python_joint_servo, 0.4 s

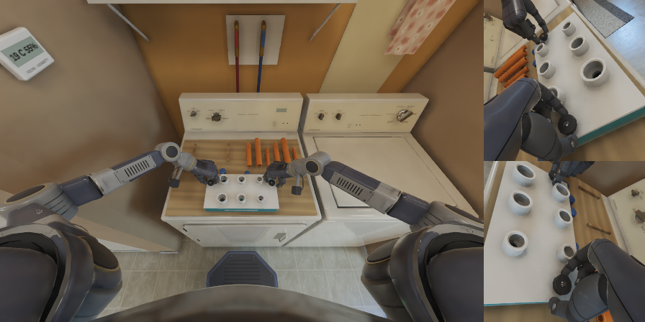R joints 63 60 -108 96 75 -45 -30, 432 -135 990, -1 -1 -100, 46 89 -1, 21, tips 16 22 124, 15 72 126, 7 44 67, -10 42 58, -22 41 52. L joints 55 65 -106 86 99 -53 -64, 435 138 990, 0 0 -100, -7 100 0, 17, tips 14 -25 124, 15 -69 125, 7 -45 63, -10 -43 56, -22 -42 51. Torso joints 776. Base. Head 0 55. Camera 105 0 1626, 57 0 -82, 0 -100 0
right.servo_j([1.091, 1.044, -1.880, 1.681, 1.305, -0.780, -0.517])
right.gripper.move(0.021)
right.move_thumb(0.016, 0.022, 0.124)
right.move_index(0.015, 0.072, 0.126)
right.move_middle(0.007, 0.044, 0.067)
right.move_ring(-0.010, 0.042, 0.058)
right.move_little(-0.022, 0.041, 0.052)
left.servo_j([0.959, 1.126, -1.843, 1.497, 1.722, -0.922, -1.119])
left.gripper.move(0.017)
left.move_thumb(0.014, -0.025, 0.124)
left.move_index(0.015, -0.069, 0.125)
left.move_middle(0.007, -0.045, 0.063)
left.move_ring(-0.010, -0.043, 0.056)
left.move_little(-0.022, -0.042, 0.051)
torso.move(0.776)
base.move(0.000, 0.000, 0.000)
head.move(0.000, 0.959)

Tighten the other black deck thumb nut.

right.servo_j([0.869, 1.097, -1.754, 1.387, 1.781, -1.113, -1.361])
right.move_thumb(0.015, 0.022, 0.124)
right.move_middle(0.007, 0.043, 0.072)
right.move_ring(-0.010, 0.042, 0.062)
right.move_little(-0.021, 0.039, 0.056)
left.servo_j([1.121, 1.051, -1.942, 1.735, 1.093, -0.704, -0.187])
left.move_little(-0.021, -0.041, 0.051)
torso.move(0.777)
head.move(-0.002, 0.959)
